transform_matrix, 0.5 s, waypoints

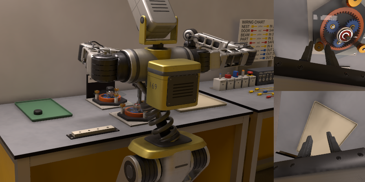R 318 -394 1021, 0 0 -100, 79 61 0, 40. L 326 -138 918, 0 0 -100, 18 98 0, 32. Base. Camera -1112 825 1409, 82 -52 -25, -53 -85 4
right matrix: -0.613 0.790 -0.002 0.318 0.790 0.613 -0.004 -0.394 -0.002 -0.004 -1.000 1.021; gripper: 0.040
left matrix: -0.984 0.181 0.000 0.326 0.181 0.984 0.000 -0.138 0.000 0.000 -1.000 0.918; gripper: 0.032
base: 0.000 0.000 0.000

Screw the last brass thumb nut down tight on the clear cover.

right matrix: -0.613 0.790 -0.002 0.319 0.790 0.613 -0.004 -0.394 -0.002 -0.004 -1.000 1.022
left matrix: -0.604 -0.797 -0.001 0.326 -0.797 0.604 0.000 -0.138 0.000 0.001 -1.000 0.919
